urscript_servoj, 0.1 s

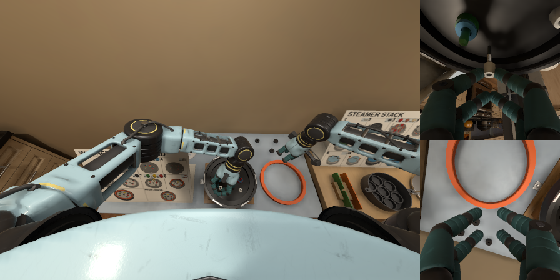R joints 65 81 -94 118 72 -67 -71, 365 -340 156, 1 0 -100, -38 92 0, 20, tips 19 -18 131, 19 18 131, -19 18 131, -19 -18 131. L joints 62 -7 -106 76 93 -93 142, 226 -41 116, -47 32 -83, -57 -82 0, 10, tips 18 12 131, 19 -14 131, -19 -5 128, -19 6 128. Torso joints 906. Base. Head 0 60. Camera 120 -3 729, 49 0 -87, 0 -100 0
servoj([1.1418, 1.4069, -1.6412, 2.0660, 1.2523, -1.1701, -1.2385]) # right
rq_move(210) # right
set_thumb([0.019, -0.018, 0.131]) # right
set_index([0.019, 0.018, 0.131]) # right
set_middle([-0.019, 0.018, 0.131]) # right
set_ring([-0.019, -0.018, 0.131]) # right
servoj([1.0806, -0.1153, -1.8505, 1.3261, 1.6160, -1.6231, 2.4866]) # left
rq_move(232) # left
set_thumb([0.018, 0.012, 0.131]) # left
set_index([0.019, -0.014, 0.131]) # left
set_middle([-0.019, -0.005, 0.128]) # left
set_ring([-0.019, 0.006, 0.128]) # left
set_torso([0.906])
set_base([0.000, 0.000, 0.0000])
set_head([-0.0006, 1.0523])

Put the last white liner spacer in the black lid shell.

set_thumb([0.018, -0.017, 0.132]) # right
servoj([1.0691, -0.1217, -1.8580, 1.3045, 1.6082, -1.6153, 2.4737]) # left
rq_move(255) # left
set_thumb([0.018, 0.000, 0.126]) # left
set_index([0.019, 0.007, 0.121]) # left
set_middle([-0.019, 0.004, 0.123]) # left
set_ring([-0.019, -0.005, 0.123]) # left
set_base([0.000, 0.000, 0.0002])
